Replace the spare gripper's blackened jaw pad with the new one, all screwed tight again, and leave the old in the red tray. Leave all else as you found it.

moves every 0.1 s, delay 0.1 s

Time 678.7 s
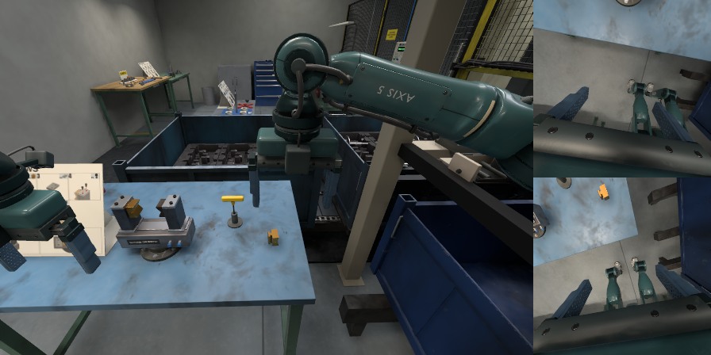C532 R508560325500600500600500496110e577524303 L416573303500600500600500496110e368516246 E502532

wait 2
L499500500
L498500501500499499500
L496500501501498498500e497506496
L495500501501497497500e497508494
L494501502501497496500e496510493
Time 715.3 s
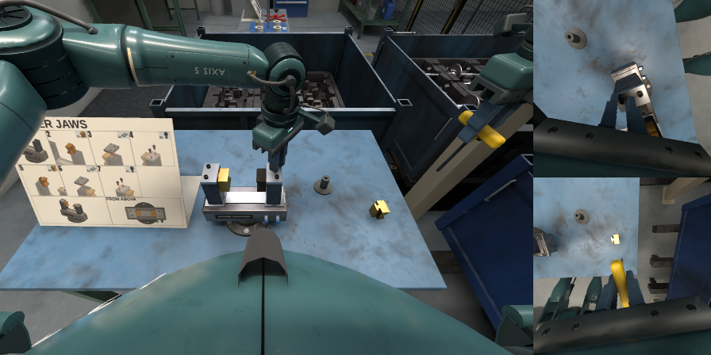C551 R585561324501600499598500518016e626531266 L503592335500600500431500427016e432525313 E499551

L500500500500561500500
L500500500500561500500
L500500500500560500500
L500500500500561500500
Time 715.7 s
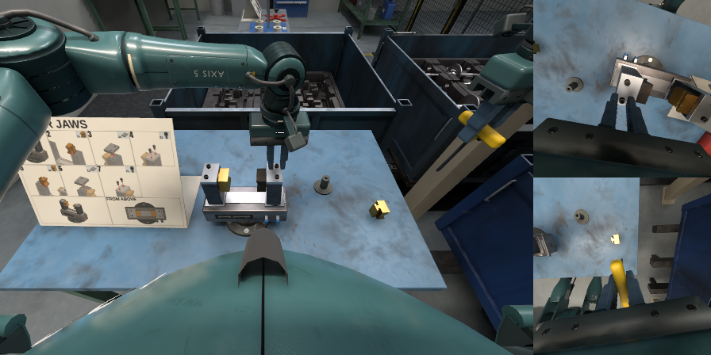C551 R585561324501600499598500518016e626531266 L503592335500600500400500508016e432527314 E499551

L500500499500561500500
L500500500500560499500e499500500
L500499500500560499500
L499499500500561500500
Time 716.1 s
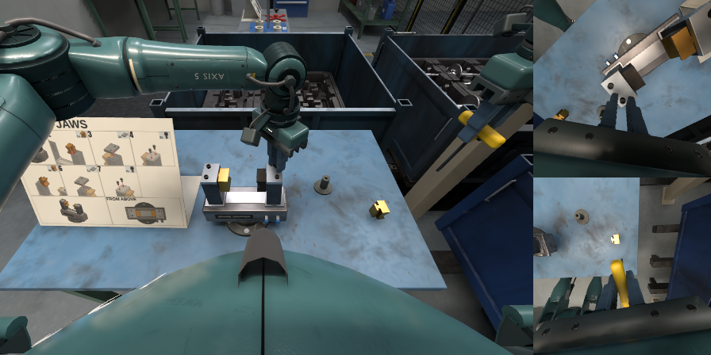C551 R585561324501600499598500518016e626531266 L503592335500600500444500583016e432529314 E499551

L500500500500561500500
L501501501500560500500
L500500500500560500500
L500500500500561500500
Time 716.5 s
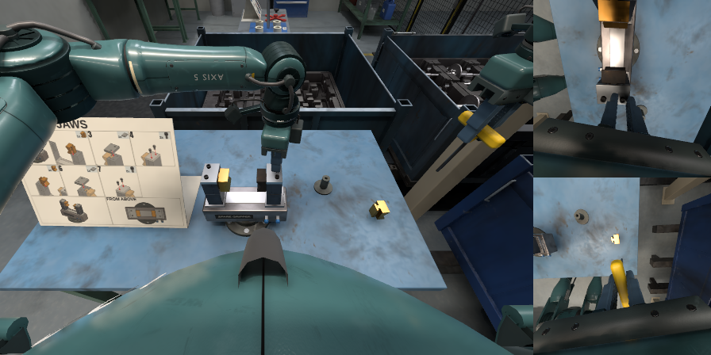C551 R585561324501600499598500518016e626531266 L503592335500600500530500595016e431530314 E499551

L500500500500561500500
L500500500500560500500
L500500499500560500500
L500501500500561500500
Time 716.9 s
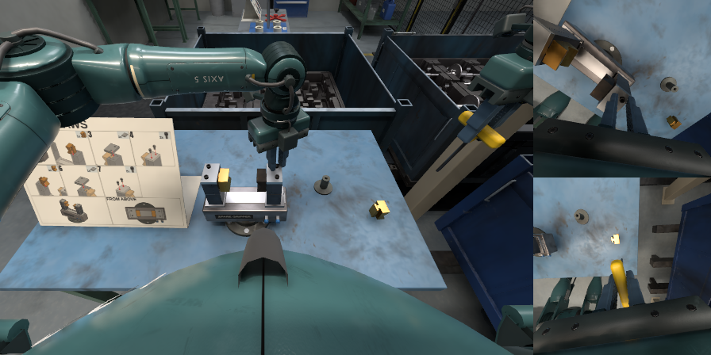C551 R585561324501600499598500518016e626531266 L503592335500600500593500536016e431532314 E499551

L500501500500561500500
L500500500500560500500
L500500500500560500500
L500500500500552500484
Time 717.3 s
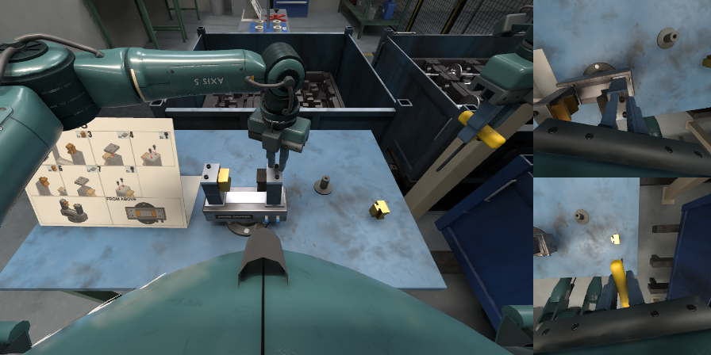C551 R585561324501600499598500518016e626531266 L503592335500600500586500450016e431533314 E499551

L499500500500511500500e500497500
L500500500500466500500e501495500
L500500500500444501500
L500499500500440500500
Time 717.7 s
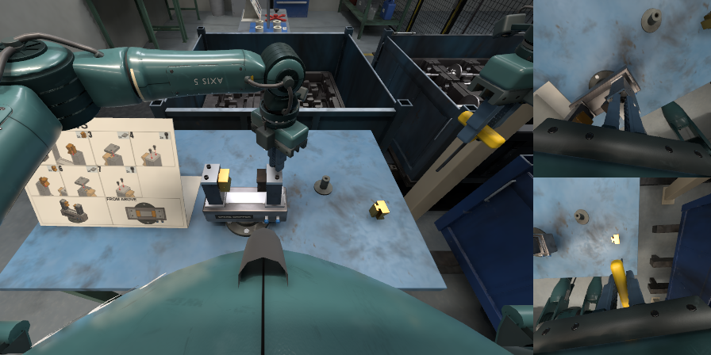C551 R585562324501600499598500518016e626531266 L503593336500600500575500434009e431533314 E499551

L500499500500439500500
L500499500500439500500
L500499499500439500500
L500499499500440500500
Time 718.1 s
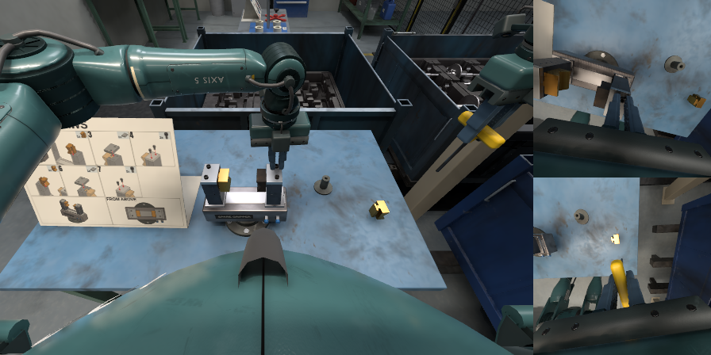C551 R585562324501600499598500518016e626531266 L503593335500600500598500518009e431532314 E499551

L500499499500440500500
L499499499500439500500
L499500499500439500500e501494500
L499500499500440500500
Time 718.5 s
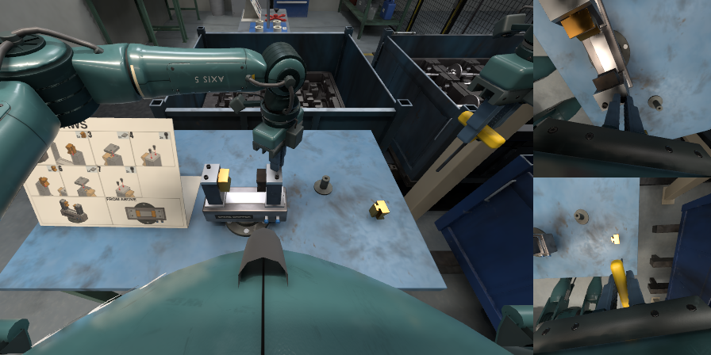C551 R585562324501600499598500518016e626531266 L503593335500600500547500588009e431531314 E499551

L499500499500440500500
L499500499500439500500
L499500499500439500500
L499500499499440500500
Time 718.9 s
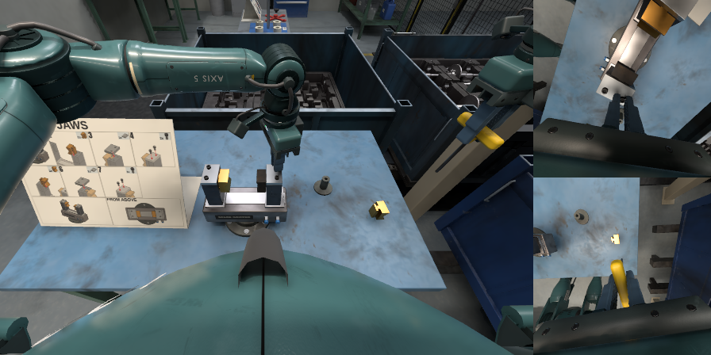C551 R585562324501600499598500518016e626531266 L503593335501600501461500592009e431530314 E499551

L499500499499440500500
L499500499499440501500e502493499
L500500499499439501500
L500501499500439500500
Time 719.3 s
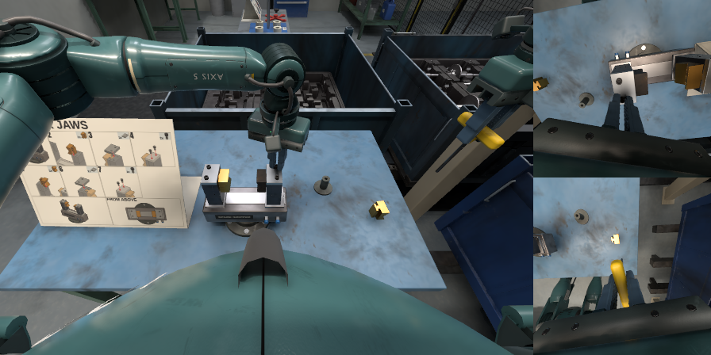C551 R585561324501600499598500518016e626531266 L503592336500600500401500516009e432527314 E499551

L500501499500440500500
L500501499500440500500
L501501499499439500500
L501501499499439500500
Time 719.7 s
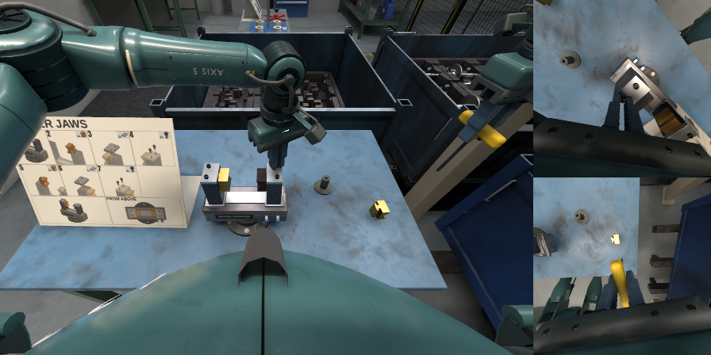C551 R585561324501600500598500518016e626531266 L503592336500600501419500442009e432525313 E499551

L501501499500440500500
L501501499500444500500
L501501499500464500500
hold
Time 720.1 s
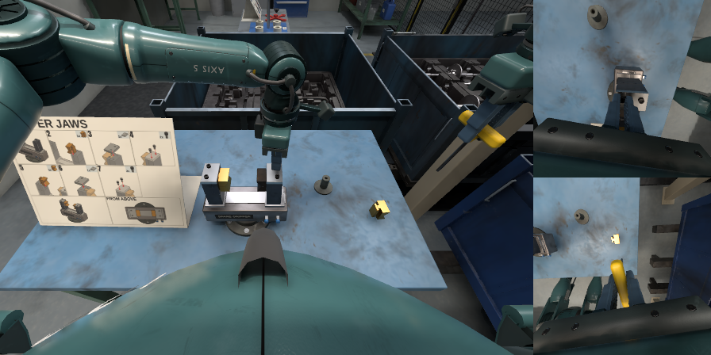C551 R585561324501600499598500518016e626531266 L503592336499600500493500400009e433523313 E499551

hold
hold
L501501499499525500515
L501502499499550500507
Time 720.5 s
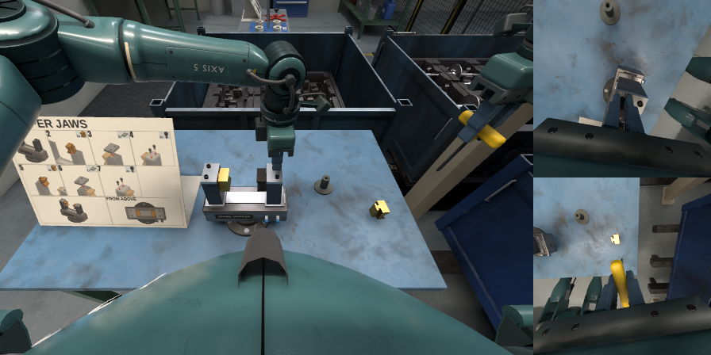C551 R585561324501600499598500518016e626531266 L503592336499600500505500400009e433522313 E499551

L501502499500561499500
L500500501500561499500
L499500501500560500500e499502500
Re501497498 L499500500500560500500
